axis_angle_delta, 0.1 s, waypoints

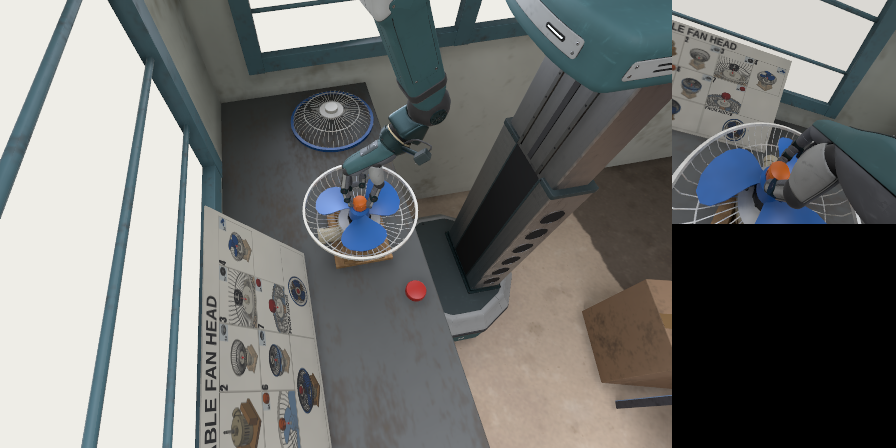R 418 102 162, 10 37 -92, 96 -27 0, 12, tips 18 28 124, 17 65 126, 7 45 63. Camera 520 510 779, -6 -50 -86, -98 17 -3

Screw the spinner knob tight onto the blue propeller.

position: -0.1 0.1 0.0; rotation: 0.70 -0.27 -0.66 13.8; gripper: 0.0; thumb: 0.5 2.4 -0.8; index: 0.2 -2.4 -1.0; middle: 0.0 0.0 0.0
